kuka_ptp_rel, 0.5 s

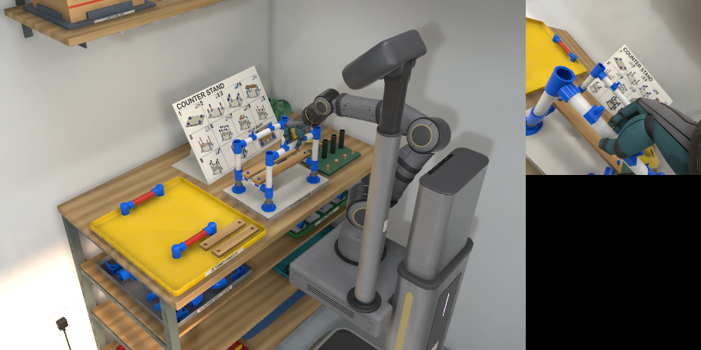R joints -31 -36 -37 129 -25 42 5, 385 -75 210, 4 -1 -100, 100 -2 4, 14, tips 13 25 104, 18 52 105, 4 52 105. Torso joints 460. Base. Camera -541 1062 1097, 56 -60 -57, -73 -68 0

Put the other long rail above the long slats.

PTP_REL {A1 -0.17, A2 0.25, A3 -0.46, A4 0.40, A5 0.31, A6 -0.47, A7 -0.14}
GRIP(0.4)
